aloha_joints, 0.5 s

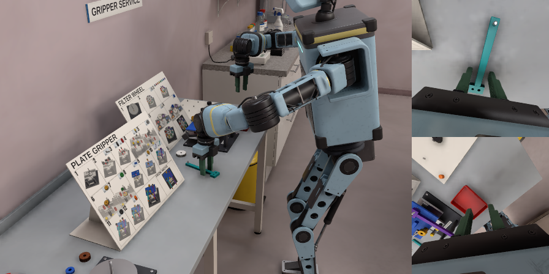R joints 74 61 -66 130 79 -97 112, 346 -267 171, 0 0 -100, -74 -68 0, 35. L joints 87 41 -103 91 -102 68 -158, 471 239 12, -1 0 -100, -52 -85 0, 36. Torso joints 498. Base. Camera 336 1596 828, 9 -89 -44, -100 -9 -1
[1.527, 0.712, -1.804, 1.581, -1.783, 1.182, -2.757, 0.33, 1.299, 1.069, -1.156, 2.261, 1.382, -1.700, 1.959, 0.32, 0.498, 0.000, 0.000, 0.000]

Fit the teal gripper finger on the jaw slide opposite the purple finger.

[1.527, 0.711, -1.804, 1.579, -1.783, 1.182, -2.757, 0.00, 1.299, 1.069, -1.156, 2.260, 1.382, -1.699, 1.958, 0.32, 0.498, 0.000, 0.000, 0.000]
